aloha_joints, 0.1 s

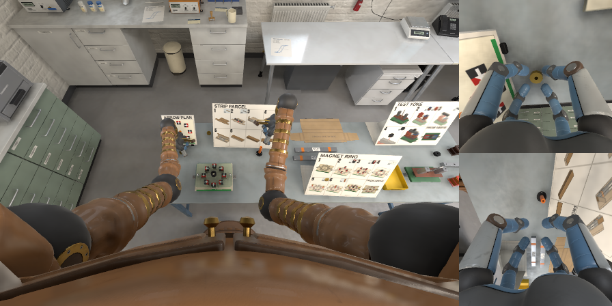R joints -41 18 51 96 -14 -107 32, 626 -237 236, 0 0 -100, 71 -71 0, 46, tips 0 -32 179, 32 0 179, 0 33 179, -32 0 179. L joints -9 22 28 56 -10 -75 25, 661 321 26, 0 0 -100, -77 -64 0, 44, tips 0 32 179, 31 0 179, 0 -31 179, -31 0 179. Torso joints 742. Base. Head 0 63. Camera 101 1 1105, 45 0 -89, 0 -100 0
[-0.153, 0.376, 0.483, 0.970, -0.176, -1.308, 0.436, 0.22, 0.000, 0.032, 0.179, 0.031, 0.000, 0.179, 0.000, -0.031, 0.179, -0.031, 0.000, 0.179, -0.724, 0.310, 0.898, 1.674, -0.246, -1.859, 0.564, 0.23, 0.000, -0.032, 0.179, 0.032, 0.000, 0.179, 0.000, 0.033, 0.179, -0.032, 0.000, 0.179, 0.742, 0.000, 0.000, 0.000, -0.001, 1.100]

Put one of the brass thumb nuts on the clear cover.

[-0.156, 0.373, 0.483, 0.978, -0.174, -1.312, 0.437, 0.23, 0.000, 0.031, 0.179, 0.032, 0.000, 0.179, 0.000, -0.032, 0.179, -0.032, 0.000, 0.179, -0.724, 0.309, 0.898, 1.674, -0.245, -1.859, 0.564, 0.23, 0.000, -0.032, 0.178, 0.032, 0.000, 0.179, 0.000, 0.032, 0.178, -0.032, 0.000, 0.179, 0.742, 0.000, 0.000, -0.001, -0.002, 1.100]
